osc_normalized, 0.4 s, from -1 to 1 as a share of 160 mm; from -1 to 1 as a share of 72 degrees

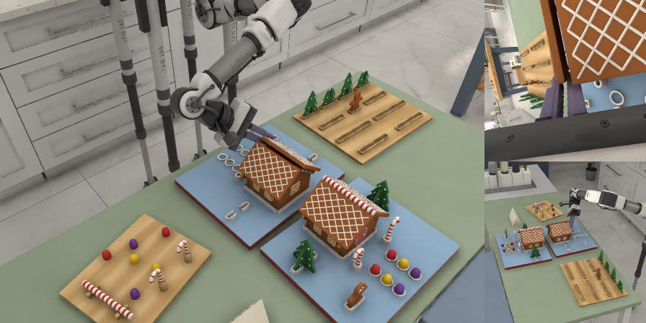R 701 -215 118, 41 70 -58, 1 -64 -76, 7. Base. Camera 1254 -779 781, -55 48 -68, 66 75 0

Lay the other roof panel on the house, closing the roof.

[-0.002, -0.023, -0.035, 0.000, 0.000, 0.000, 1.00, 0.000, 0.000, 0.000]
